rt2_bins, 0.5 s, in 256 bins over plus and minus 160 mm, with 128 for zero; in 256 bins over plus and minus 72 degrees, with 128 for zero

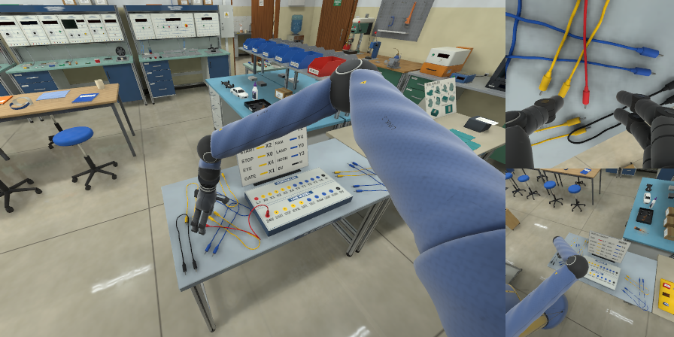R 702 143 48, -4 20 -98, -95 29 10, 80, tips 0 -52 176, 15 51 178, -15 50 179. Base. Head -5 38. Camera 144 -10 755, 78 -7 -62, -9 -100 0

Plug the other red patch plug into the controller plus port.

0 121 127 126 124 130 128 121 128 128 128 128 128 128 128 128 128 128 128 128 128 128
